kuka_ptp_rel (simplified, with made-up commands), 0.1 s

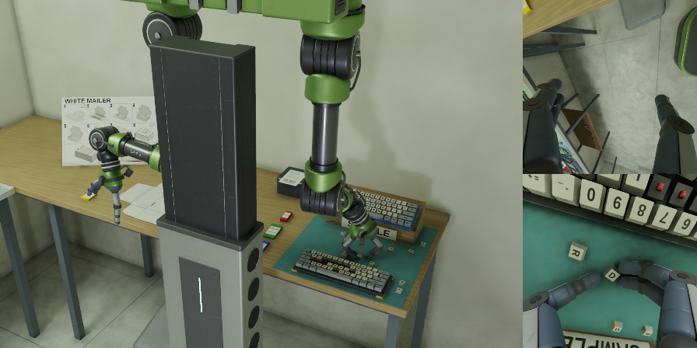R joints -8 -7 73 -44 -64 -83, 395 -246 803, 0 0 -100, -34 94 0, 23, tips 0 -21 129, 12 20 130, -12 20 130. L joints 91 -14 112 -13 -115 -18, 47 524 976, -4 36 -93, -27 -90 -33, 126, tips 0 75 145, 12 -74 147, -12 -74 147. Torso joints 833. Base. Camera -1126 -686 1933, 78 42 -47, 47 -88 0

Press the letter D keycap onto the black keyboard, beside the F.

R: GRIP(17.8)
R: SET_thumb({thumb_x 0.0, thumb_y 1.4, thumb_z -0.3})
R: SET_index({index_x 0.0, index_y -1.7, index_z -0.8})
